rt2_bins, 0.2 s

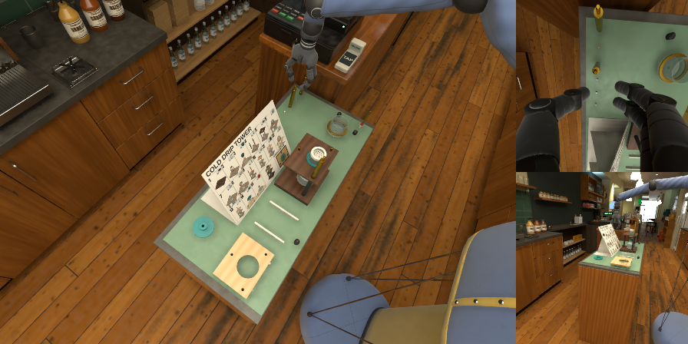R 900 -553 1056, -1 1 -100, -100 0 1, 41, tips 0 -33 176, 15 31 178, -15 31 178. Base. Camera 583 354 1910, 21 -43 -88, -83 -56 8

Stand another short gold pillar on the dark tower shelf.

0 137 116 122 128 128 128 186 128 128 128 128 128 128 128 128 128 128 128 128
